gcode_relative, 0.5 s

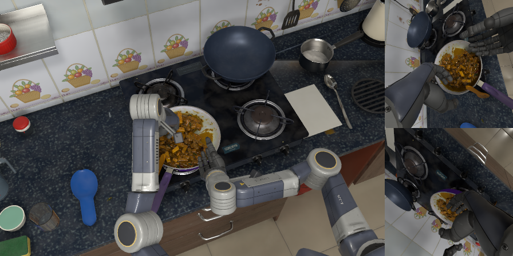R 587 -7 290, 100 -9 2, 0 -16 -99, 52, tips 15 13 124, 21 80 125, 4 80 125, -12 81 122, -27 82 109. L 653 125 320, 1 34 -94, -45 84 30, 44, tips 15 -17 124, 24 -76 125, 6 -76 125, -10 -40 66, -22 -39 59. Base. Camera 42 237 1351, 50 -17 -85, -36 -93 -2

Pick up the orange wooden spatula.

T1 G91 G1 X-0.1 Y-0.3 Z0.1 A0.0 B0.0 C0.0 S52.0
T2 G91 G1 X-17.5 Y-13.1 Z-33.8 A1.8 B2.0 C-9.5 S43.9
